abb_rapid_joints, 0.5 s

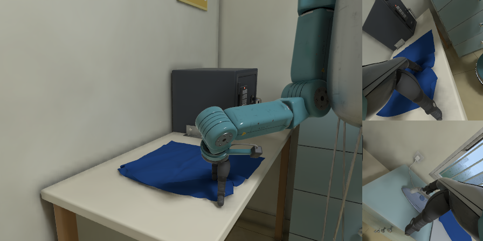R joints 120 1 -89 101 -101 93 -80, 403 76 1215, 0 0 -100, 100 0 0, 96, tips 15 -12 123, 21 106 124, 4 106 125. L joints -8 -4 147 80 42 -108 -118, -172 409 762, 2 0 -100, -91 -42 -2, 96, tips 15 20 120, 21 -106 124, 4 -115 123. Torso joints 384. Camera -757 176 1091, 84 50 -23, 51 -86 -1
T_ROB_R: MoveAbsJ [119.9,1.2,-89.3,101.2,-100.8,92.6,-80.4], vmax, fine, tool0;
T_ROB_R: g_MoveTo 96.0;
T_ROB_R: Set_thumb [15.0,-12.0,123.1];
T_ROB_R: Set_index [21.2,105.6,124.3];
T_ROB_R: Set_middle [4.0,106.3,125.3];
T_ROB_L: MoveAbsJ [-7.6,-3.9,146.6,80.2,42.2,-108.2,-118.2], vmax, fine, tool0;
T_ROB_L: g_MoveTo 96.0;
T_ROB_L: Set_thumb [15.3,19.8,120.0];
T_ROB_L: Set_index [21.0,-106.5,123.9];
T_ROB_L: Set_middle [4.1,-114.7,123.2];
Set_torso [384.4];

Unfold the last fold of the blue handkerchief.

T_ROB_R: MoveAbsJ [120.0,1.1,-89.3,101.1,-100.8,92.6,-80.3], vmax, fine, tool0;
T_ROB_L: MoveAbsJ [-8.4,-3.7,146.9,78.3,42.8,-107.8,-119.2], vmax, fine, tool0;
T_ROB_L: Set_thumb [14.9,11.6,123.1];
T_ROB_L: Set_index [20.9,-106.7,124.3];
T_ROB_L: Set_middle [4.1,-104.7,125.5];
